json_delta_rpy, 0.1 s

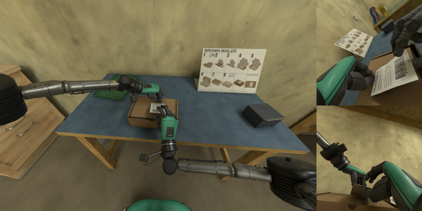R 481 18 926, 92 34 -19, 29 -27 92, 18, tips 18 31 124, 24 63 125, 6 64 125, -10 40 66, -22 39 59. L 596 25 891, 15 -31 -94, -36 87 -34, 0, tips 14 -50 121, 23 -51 126, 4 -49 123, -12 -50 121, -27 -53 109. Base. Head 3 36. Camera 145 4 1288, 72 4 -69, 5 -100 -1

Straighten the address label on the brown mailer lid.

{"right": {"position": {"x": 1.5, "y": 0.1, "z": -1.5}, "thumb": {"thumb_x": -1.6, "thumb_y": -0.9, "thumb_z": -0.5}}, "left": {"thumb": {"thumb_x": 0.3, "thumb_y": -1.3, "thumb_z": -1.1}, "index": {"index_x": -0.3, "index_y": 1.0, "index_z": 0.1}}}
